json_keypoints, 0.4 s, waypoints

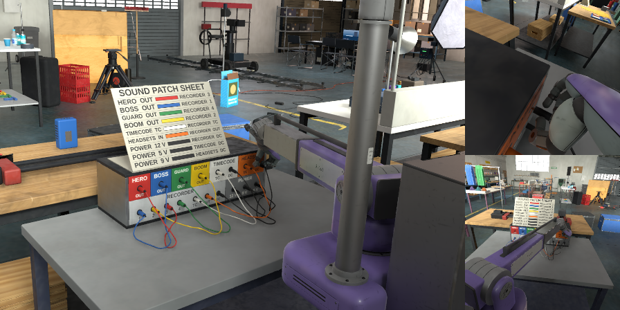R 891 -261 131, 36 17 -92, 19 -98 -11, 4, tips 17 31 104, 18 65 105, 7 36 86, -9 32 78, -18 33 70. Base. Camera -720 887 751, 81 -51 -28, -52 -85 4
{"arm": {"points": [847.8, -281.7, 240.7, 888.9, -248.9, 132.2, 893.6, -272.7, 129.5], "thumb": [17.5, 31.0, 103.6], "index": [18.0, 64.6, 104.7], "middle": [6.6, 36.2, 86.3], "ring": [-8.7, 31.6, 78.5], "little": [-18.1, 32.6, 69.9]}, "base": [0.0, 0.0, 0.000]}

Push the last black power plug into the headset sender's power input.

{"arm": {"points": [842.4, -282.1, 236.4, 883.6, -249.5, 127.9, 888.2, -272.8, 125.2], "thumb": [17.5, 30.9, 103.6], "index": [17.9, 64.8, 104.3], "middle": [6.6, 36.3, 86.6], "ring": [-8.7, 31.5, 78.1], "little": [-17.9, 32.4, 70.0]}, "base": [0.1, -0.2, 0.000]}
